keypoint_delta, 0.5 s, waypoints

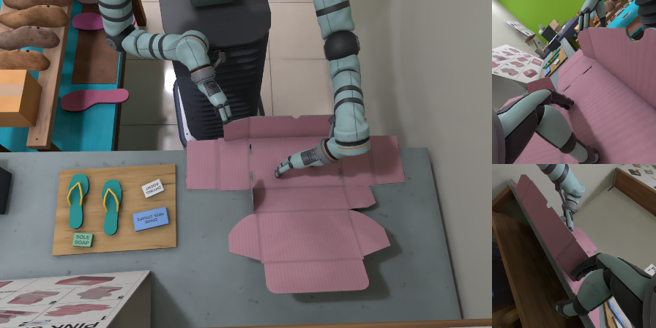R -28 957 474, 14 90 -42, 44 -44 -79, 49, tips 13 8 105, 18 70 106, 3 70 105. L 170 967 337, -2 100 -1, 97 2 25, 81, tips 13 7 102, 18 -89 104, 3 -90 105. Base. Camera 981, 3 94 34, 100 -4 0

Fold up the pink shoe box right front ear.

R498474432486506537530524551t500500500i500500500m500500501 L499508499504498503504502503t499499500i500499500m501505502 B500500500
